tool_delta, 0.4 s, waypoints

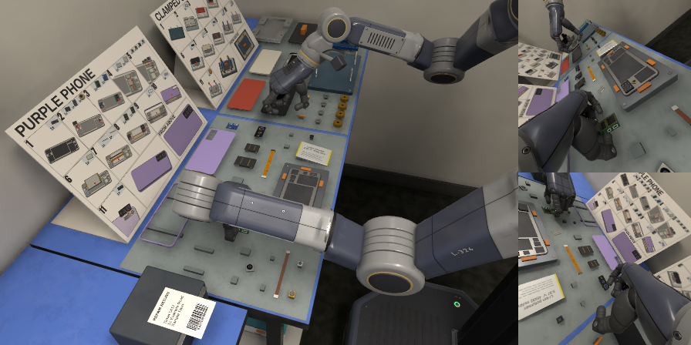R 55 568 784, 0 100 0, -96 0 -27, 26, tips 16 18 106, 17 75 107, 6 44 75, -10 40 66, -21 39 60. L -58 630 479, -1 100 0, -30 0 -95, 24, tips 16 -20 106, 16 -75 108, 7 -43 74, -10 -40 66, -21 -39 60. Base. Camera 636, -2 71 71, 100 3 0

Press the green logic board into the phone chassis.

R500500500500500500499t500500500i500500500m500500500r499500500l500500500 L500500509500500500499t500500500i500500500m500500500r500500500l500500500 B500500500
